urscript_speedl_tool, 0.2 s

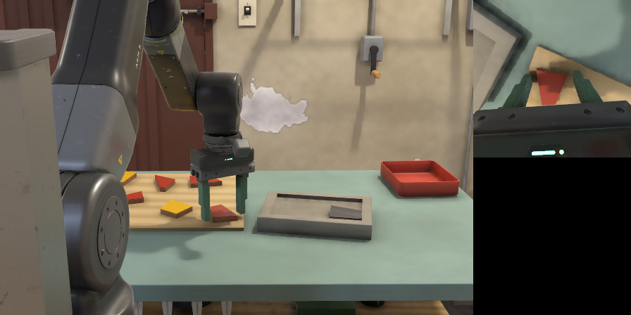R -27 408 1052, 0 100 0, -88 0 -48, 64. Base. Camera 436, 0 28 96, 100 1 0

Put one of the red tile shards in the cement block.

speedl(in_tool([-0.002, 0.002, 0.010, 0.00, 0.00, 0.00]), a=5)
rq_move(108)
set_base([0.000, 0.000, 0.00])
